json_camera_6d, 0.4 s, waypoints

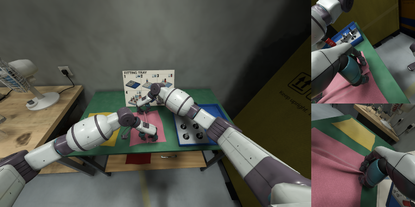R -99 70 854, -1 70 72, -100 3 -4, 5, tips 22 38 151, 32 71 152, 8 54 150. L -41 233 693, 1 70 72, -100 4 -3, 23, tips 21 -25 153, 33 -81 153, 8 -57 151. Base. Head -3 46. Camera 680, 0 -70 -72
{"right": {"position": [-0.099, 0.070, 0.854], "rotation": [0.043, 0.716, -0.697, -0.999, 0.026, -0.035], "gripper": 0.005, "thumb": [0.022, 0.038, 0.151], "index": [0.032, 0.071, 0.152], "middle": [0.008, 0.054, 0.150]}, "left": {"position": [-0.041, 0.233, 0.693], "rotation": [0.052, 0.714, -0.698, -0.999, 0.041, -0.032], "gripper": 0.023, "thumb": [0.021, -0.025, 0.153], "index": [0.033, -0.081, 0.153], "middle": [0.008, -0.057, 0.151]}, "base": [0.000, 0.000, 0.000], "head": [-0.048, 0.800]}

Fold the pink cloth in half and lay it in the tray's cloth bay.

{"right": {"position": [-0.100, 0.072, 0.857], "rotation": [0.043, 0.715, -0.698, -0.999, 0.020, -0.040], "gripper": 0.000, "thumb": [0.023, 0.053, 0.147], "index": [0.032, 0.063, 0.151], "middle": [0.007, 0.050, 0.149]}, "left": {"position": [-0.039, 0.235, 0.695], "rotation": [0.051, 0.713, -0.700, -0.999, 0.048, -0.024], "gripper": 0.000, "thumb": [0.023, -0.051, 0.148], "index": [0.032, -0.069, 0.151], "middle": [0.008, -0.050, 0.149]}, "base": [0.000, 0.000, 0.000], "head": [-0.061, 0.795]}
